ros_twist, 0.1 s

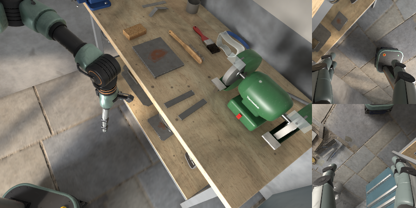R 656 -237 205, 0 0 -100, 0 100 0, 126, tips 0 -75 146, 12 74 147, -12 74 147. L 392 470 203, 0 0 -100, 0 -100 0, 126, tips 0 75 145, 12 -74 147, -12 -74 147. Camera 581 130 870, -5 53 -84, 97 23 9

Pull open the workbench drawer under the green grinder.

right_twist: {linear: {x: 0.000, y: 0.000, z: 0.000}, angular: {x: 0.00, y: 0.00, z: 0.00}}
right_gripper: {position: 0.126}
right_thumb: {thumb_x: 0.000, thumb_y: 0.000, thumb_z: 0.000}
right_index: {index_x: 0.000, index_y: 0.000, index_z: 0.000}
right_middle: {middle_x: 0.000, middle_y: 0.000, middle_z: 0.000}
left_twist: {linear: {x: 0.000, y: 0.000, z: 0.000}, angular: {x: 0.00, y: 0.00, z: 0.00}}
left_gripper: {position: 0.126}
left_thumb: {thumb_x: 0.000, thumb_y: -0.030, thumb_z: 0.000}
left_index: {index_x: 0.000, index_y: 0.040, index_z: 0.000}
left_middle: {middle_x: 0.000, middle_y: 0.040, middle_z: 0.000}
